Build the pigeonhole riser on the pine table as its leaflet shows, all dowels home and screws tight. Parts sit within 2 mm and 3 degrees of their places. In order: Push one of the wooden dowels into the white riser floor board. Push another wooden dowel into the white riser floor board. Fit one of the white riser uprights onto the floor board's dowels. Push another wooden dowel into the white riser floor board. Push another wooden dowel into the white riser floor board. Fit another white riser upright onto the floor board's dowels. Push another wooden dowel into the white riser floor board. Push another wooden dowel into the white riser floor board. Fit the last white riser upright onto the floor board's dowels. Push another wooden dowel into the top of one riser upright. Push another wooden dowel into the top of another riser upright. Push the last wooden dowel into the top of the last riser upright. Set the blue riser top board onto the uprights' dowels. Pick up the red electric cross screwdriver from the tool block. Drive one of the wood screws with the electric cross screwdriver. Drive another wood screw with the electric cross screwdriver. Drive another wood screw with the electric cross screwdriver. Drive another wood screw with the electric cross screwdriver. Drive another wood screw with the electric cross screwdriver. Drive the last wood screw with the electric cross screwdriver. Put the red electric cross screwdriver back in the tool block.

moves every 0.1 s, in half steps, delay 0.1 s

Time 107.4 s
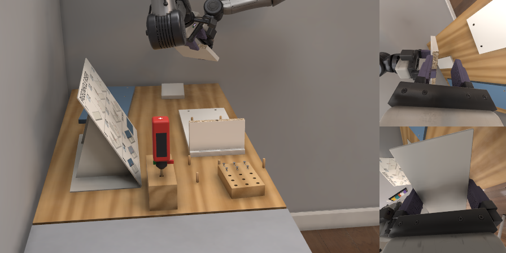C521 R504618766460573444545569557093e600559794 L508603743537578551448563442042e484573638

R499484486495492507500 L495482509
L497494502
hold
hold
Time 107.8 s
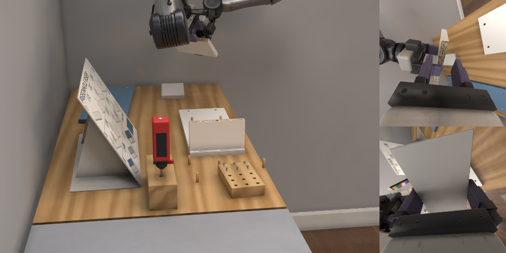C521 R503614762460567438536574557093e600559795 L506598746537574556457568440042e486573638

hold
hold
L504506505
L510514510
L517528522
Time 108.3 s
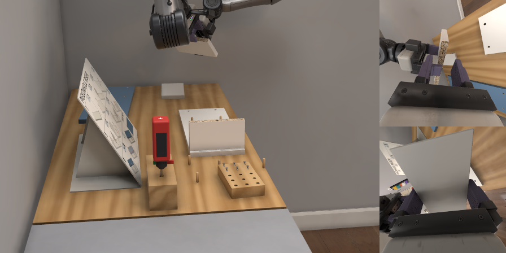C521 R503614762460568438536574557093e600559795 L506598746537574556457568440042e486573638

L524538530
L524544534
L524542534
L518534526
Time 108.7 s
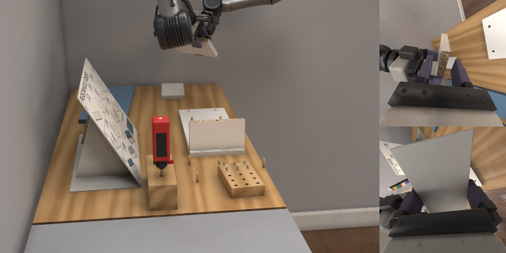C521 R503614762460568438536574557093e600559795 L511606752537574556457568440042e489574644

L510520515
L504508505
L501502502
hold
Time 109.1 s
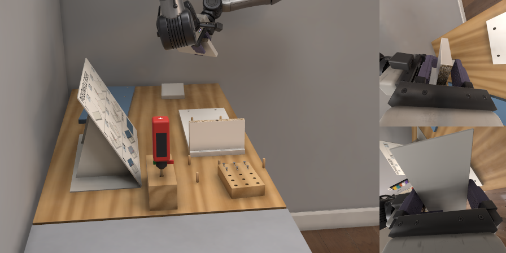C521 R503614762460568438536574557093e600559795 L513611756537574556457568440042e491575647

L500500500500498500460
L500500500500498500460
L500500500500500500460
hold
